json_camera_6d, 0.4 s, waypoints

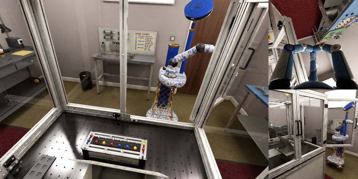R 1020 -131 1386, 10 94 -33, 70 -30 -65, 0, tips 0 -8 133, 7 3 134, -7 4 134. Base. Camera 1682, 5 -85 -52
{"arm": {"position": [1.020, -0.131, 1.386], "rotation": [0.706, 0.172, 0.687, 0.701, -0.303, -0.645], "gripper": 0.000, "thumb": [0.000, -0.008, 0.133], "index": [0.007, 0.003, 0.134], "middle": [-0.007, 0.004, 0.134]}, "base": [0.000, 0.000, 0.000]}

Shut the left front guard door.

{"arm": {"position": [1.020, -0.131, 1.386], "rotation": [0.707, 0.172, 0.686, 0.701, -0.304, -0.645], "gripper": 0.000, "thumb": [0.000, -0.005, 0.131], "index": [0.002, 0.002, 0.131], "middle": [-0.002, 0.001, 0.130]}, "base": [0.000, 0.018, 0.000]}
